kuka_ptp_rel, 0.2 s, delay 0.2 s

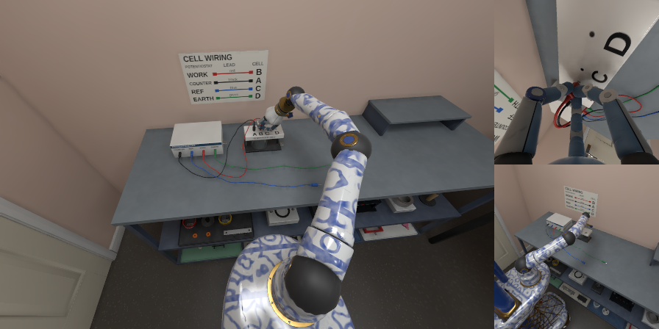R joints 38 69 68 60 140 -56 24, 742 -12 140, 36 40 -84, -91 32 -24, 4, tips 0 -14 146, 3 1 142, -11 6 146. Torso joints 587. Base. Camera 16 143 727, 64 -7 -77, -11 -99 0

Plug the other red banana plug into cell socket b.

PTP_REL {A1 -0.16, A2 0.19, A3 -0.07, A4 -0.22, A5 -0.05, A6 0.03, A7 -0.07}
GRIP(9.1)
SET_middle({middle_x 1.0, middle_y -0.5, middle_z -0.5})
